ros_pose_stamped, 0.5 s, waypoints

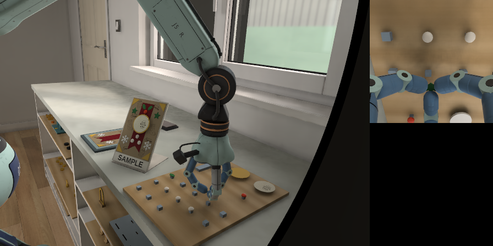R 414 -347 35, 0 0 -100, 45 89 0, 9, tips 0 -14 133, 11 6 133, -10 5 133. Base. Camera 61 -740 373, 55 78 -31, 83 -56 4
pose: {position: {x: 0.4143, y: -0.3466, z: 0.0347}, orientation: {x: 0.233, y: 0.973, z: -0.001, w: 0.001}}
gripper: {position: 0.0091}
thumb: {thumb_x: 0.0000, thumb_y: -0.0137, thumb_z: 0.1325}
index: {index_x: 0.0109, index_y: 0.0063, index_z: 0.1329}
middle: {middle_x: -0.0101, middle_y: 0.0053, middle_z: 0.1325}
base: {forward: 0.0000, left: 0.0000, turn_left: 0.000}

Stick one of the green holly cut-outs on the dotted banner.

pose: {position: {x: 0.5548, y: -0.2048, z: 0.0481}, orientation: {x: 0.455, y: 0.891, z: 0.001, w: 0.002}}
gripper: {position: 0.0052}
thumb: {thumb_x: 0.0000, thumb_y: -0.0126, thumb_z: 0.1319}
index: {index_x: 0.0088, index_y: 0.0043, index_z: 0.1308}
middle: {middle_x: -0.0080, middle_y: 0.0046, middle_z: 0.1312}
base: {forward: 0.0000, left: 0.0002, turn_left: 0.000}
